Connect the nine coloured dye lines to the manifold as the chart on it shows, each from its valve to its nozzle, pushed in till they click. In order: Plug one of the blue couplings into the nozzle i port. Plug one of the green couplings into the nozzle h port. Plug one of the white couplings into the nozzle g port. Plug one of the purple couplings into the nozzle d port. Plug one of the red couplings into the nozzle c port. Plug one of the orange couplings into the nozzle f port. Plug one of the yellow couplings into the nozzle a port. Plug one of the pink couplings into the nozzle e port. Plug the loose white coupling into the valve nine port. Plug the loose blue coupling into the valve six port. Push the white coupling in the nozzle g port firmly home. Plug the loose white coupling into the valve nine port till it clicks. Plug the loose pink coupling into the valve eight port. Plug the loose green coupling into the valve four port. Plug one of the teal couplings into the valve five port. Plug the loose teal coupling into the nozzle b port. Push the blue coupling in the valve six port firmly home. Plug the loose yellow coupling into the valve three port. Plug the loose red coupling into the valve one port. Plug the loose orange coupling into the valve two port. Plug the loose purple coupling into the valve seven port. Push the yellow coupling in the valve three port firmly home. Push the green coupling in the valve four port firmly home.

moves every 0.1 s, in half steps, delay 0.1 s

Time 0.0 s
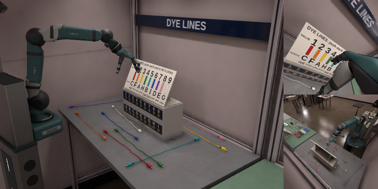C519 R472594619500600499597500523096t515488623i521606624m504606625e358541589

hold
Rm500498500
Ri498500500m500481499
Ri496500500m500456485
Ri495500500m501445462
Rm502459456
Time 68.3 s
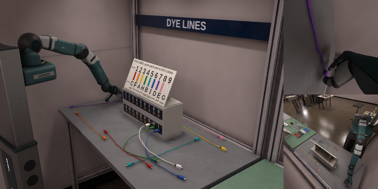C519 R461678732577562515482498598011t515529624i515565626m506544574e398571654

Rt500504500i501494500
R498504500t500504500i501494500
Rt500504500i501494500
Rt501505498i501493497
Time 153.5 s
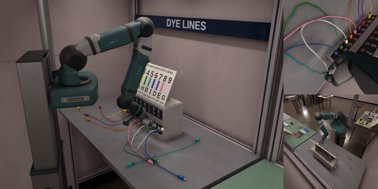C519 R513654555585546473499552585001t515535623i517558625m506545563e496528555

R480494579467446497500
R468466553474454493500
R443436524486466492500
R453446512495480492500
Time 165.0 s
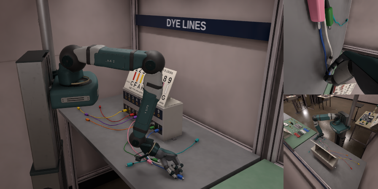C519 R531680493543560433582505558005t516533624i515563625m506544574e504556505

Rt500504499i500496499
Rt502515495i503486495m500500497
Rt503520492i504480492
Rt502512496i502488496m500500497
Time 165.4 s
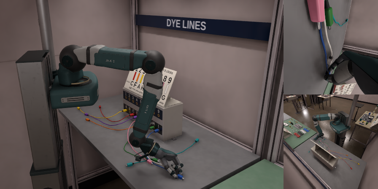C519 R532680493543560433582505558002t515536624i516561625m506544574e504556505

R498500499500500500500t502513495i502485495m500500497
Rt501516494i502482493m500500497
R499486502t501515495i502483494m500500497
R500462504t501511497i502487496m500500497
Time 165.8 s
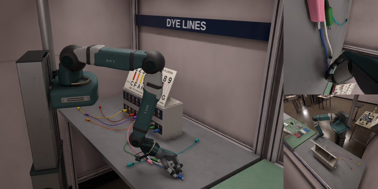C519 R531680492543560433582505557000t516537624i516561625m506544570e504556505

R496440523499494502500m500500497
R489426549498486503500t501512496m500500497
R484428577498478508500t502514495i502486495m500500497
R484436593496472514500t502516494i502483494m500500497
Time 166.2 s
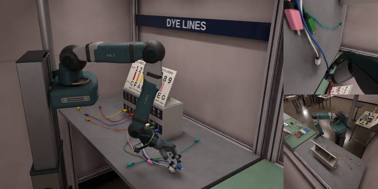C519 R530668498546561435578507562001t516536624i516560625m506544566e504544509

R481440601495468520500t502519493i503480492m500501498
R480440603494466525500t502522491i504477490
R479442601492466528500t503524489i505475488
R474442601490464532500t503527488i505472487
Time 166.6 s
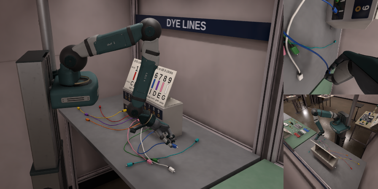C519 R526654520551565444560519577001t516537624i516560625m506545563e500524526

R465442600489464533500
R456444600488464535500
R447450596487462534500
R437458597487460529500
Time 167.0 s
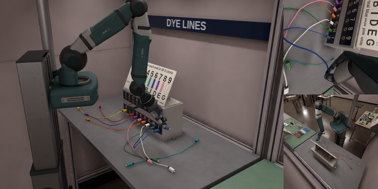C519 R519642541549573452531537588000t516537624i516560625m506545563e486502540

R431470599487460525500
R428484601488458521500
R434502605489456514500
R446518610491456511500
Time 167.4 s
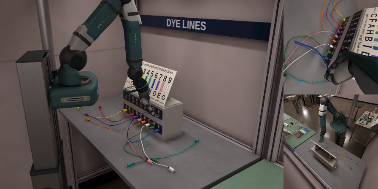C519 R505635561549577459495549587000t516537624i516560625m506545563e471492552

R458536612493460508500
R469548614495464504500
R477550605502468497500
R479546590513474487500
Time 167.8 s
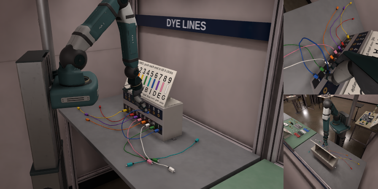C519 R496642585556578470467553578000t516537624i516560625m506545563e467498567

R478532564521480480500
R475510534526486476500
R468492514529490475500
R466482503529490475500t502519492i504480491m500500499
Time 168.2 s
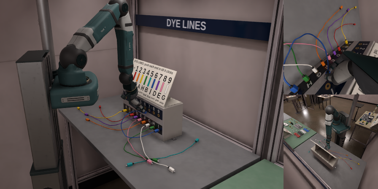C519 R493648598569572489462548579000t516537624i516560625m506545563e465506578

R461478495528490477500t502521491i504478490
R459474491527490479500t502524490i504475489
R473484495525494482500t503526488i504472487
R496508500517498487500
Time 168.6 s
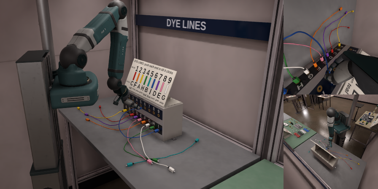C519 R485642599580559509463537585000t516537624i517560625m506545562e463510583

R511522504510502492500
R519520504t503522490i505476489
R513512501501502498500t502515494i503483493
Rt501510497i502487496
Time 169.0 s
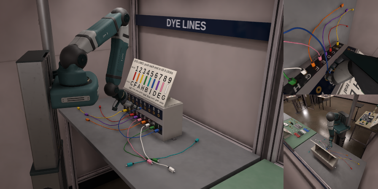C519 R486645600584553513466532588000t516538624i516560625m506545562e466518586

R500502500
hold
hold
hold
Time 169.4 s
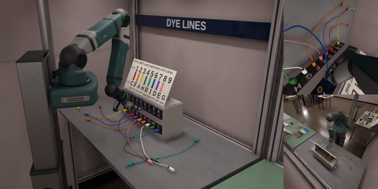C519 R487645600584552513466532588001t516536624i516560625m506545562e467519586

R505500503496496495500
R510502506492492490500
R512502507
R510500506
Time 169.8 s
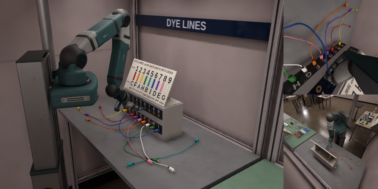C519 R488645600586549514464537586002t516536624i516560625m506545562e467520586

R511498504
R511498504
R512498507500502500500t501514496i502486495m500500501
R515498509t501517494i503483493
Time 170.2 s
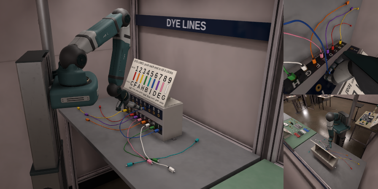C519 R490645601586549514465537586001t516536624i516560625m506545562e468519586

Rt501519492i503481492
Rt501522491i504479491
R505498503t500525489i504476489
Rt500527488i505474488
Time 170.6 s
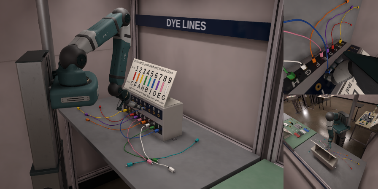C519 R491645602586549513465537586000t518537624i517559625m506545563e468518585

Ri503474487
hold
hold
hold
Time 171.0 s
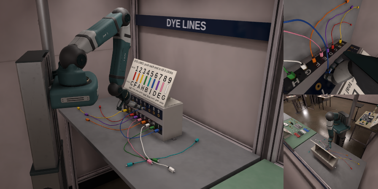C519 R491645602586550513465537586000t517537624i516559625m506545563e468518585

hold
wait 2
R497502501
R490502497500498500500
R488502493t501524489i504477489
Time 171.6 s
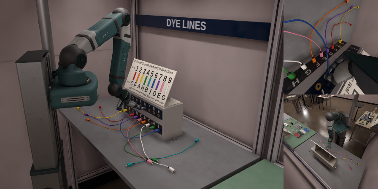C519 R491645602586549513465537586000t517537624i516559625m506545563e468518585

R486502492500498500500t501517494i502484494m500500499
R488500493t501512496i502489496
R490500494
R491500495
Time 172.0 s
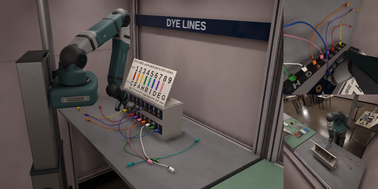C519 R488645600586550514464537586001t516536624i516559625m506545562e467519586

R492500493500498500500
hold
R498500499
hold
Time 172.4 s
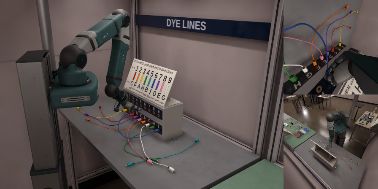C519 R487645599586549515464537585001t516536624i517560625m506545562e467520587

hold
hold
R500498500489494498500
R502496501478488498500
R503496499474486501500
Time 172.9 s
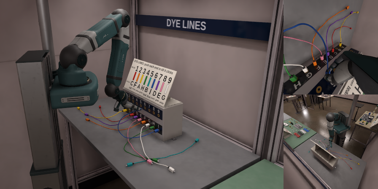C519 R487645599586549515462540583001t516536624i517560625m506545562e467519586

R503496499474486501500t502514495i501487495m500500501
Rt503517494i502484494
R502498501496498500500t503515495i502485495
Rt502512496i502488496
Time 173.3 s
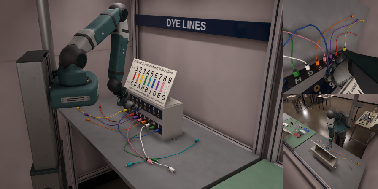C519 R487645599584552515455553572001t516536624i516559625m506545562e464512584

R500500500
hold
R500500500500500500500
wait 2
R503502502495496501500
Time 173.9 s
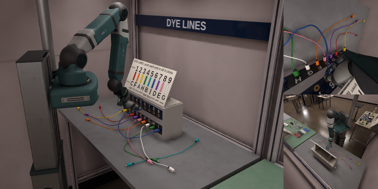C519 R487645600584552515455553572001t516536624i516560625m506545563e464512583

R508502507488494500500
R509502508486492501500
R509500508487492502500
R509500508493496500500
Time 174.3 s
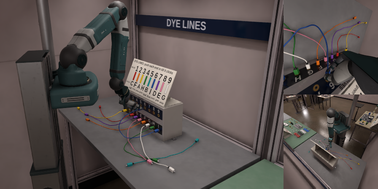C519 R488645601583553515452558566001t516536624i516560625m506545563e464510582

R510500506
R510500506
R509500508
R509498508500502500500
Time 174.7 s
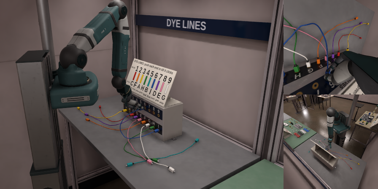C519 R491645602583554514450560563001t516536624i516560625m506545563e464509582

R512498507t500515495i502485495
Rt501518493i503483493
R508500507t501521492i504480492
R508500507t501523490i504477490
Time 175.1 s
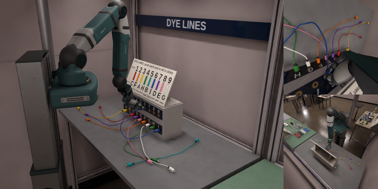C519 R491645603583554513451560563001t517536624i516560625m506545563e464509581

Rt501526488i503474488
Rt501527488i501473487
hold
hold
